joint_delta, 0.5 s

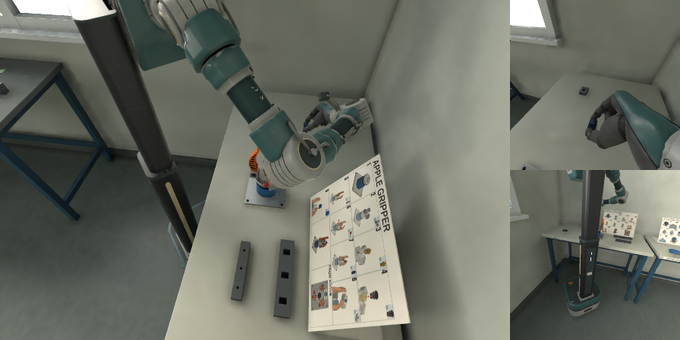R joints 14 54 -34 91 102 -64 -34, 399 -185 976, -44 36 -82, 66 76 -2, 7, tips 16 31 125, 16 61 126, 7 45 63, -10 43 56, -22 42 51. Torso joints 914. Base. Camera -123 -704 1653, 31 52 -79, 85 -52 -1

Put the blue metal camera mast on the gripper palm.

R260697595631645605398493t501509498i501491497m500500501r500500500l501500500 B500500500
